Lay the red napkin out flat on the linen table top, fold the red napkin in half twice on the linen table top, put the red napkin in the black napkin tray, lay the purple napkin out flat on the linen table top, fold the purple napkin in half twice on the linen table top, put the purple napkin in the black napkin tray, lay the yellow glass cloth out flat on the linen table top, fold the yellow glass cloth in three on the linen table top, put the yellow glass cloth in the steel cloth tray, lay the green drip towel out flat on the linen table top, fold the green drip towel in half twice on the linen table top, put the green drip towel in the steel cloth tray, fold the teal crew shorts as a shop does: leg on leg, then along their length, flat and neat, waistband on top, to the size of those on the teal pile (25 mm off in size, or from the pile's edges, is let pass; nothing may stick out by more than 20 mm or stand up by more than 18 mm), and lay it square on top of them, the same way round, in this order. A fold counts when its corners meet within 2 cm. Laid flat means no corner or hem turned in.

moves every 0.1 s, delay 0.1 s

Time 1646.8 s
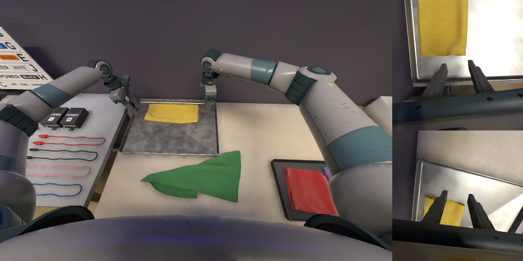C556 R514644386501600500505500400049e584570339 L416652388528596500505499400050e364581309

R501498497500505500504
hold
R501499499500500500497 L501499499
hold
hold
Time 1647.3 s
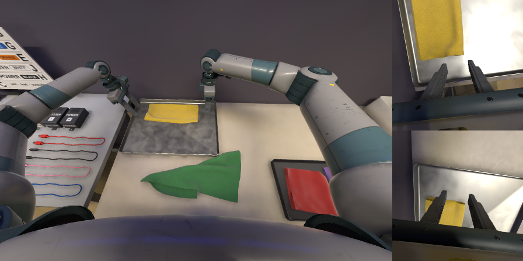C556 R514644385501600500496500400050e585570339 L416652387530596500497501400050e364581308

hold
hold
R505498490500501501500 L504495493500500502500
R510497481500502501500 L509491485500500504500
R517495468500503500500 L515485475500500507500
R522494457500504500500 L520482467500500510500
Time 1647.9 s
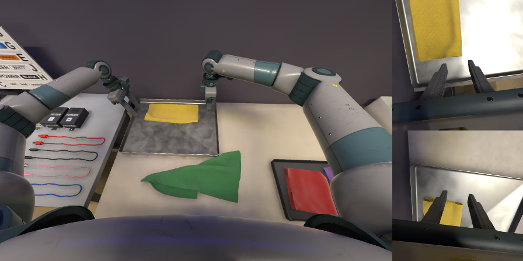C556 R516643380500600500495500400050e590570337 L418650383526597499497500400050e362580307

R524495450500505500500 L523482462501500511500
R524497447500505500500 L525485459501500511500
R523499446499506500500 L527489459500500510500
R522500445499506500500 L528494459499500509500
R521501445499507500500 L530497459499500508500e507500508
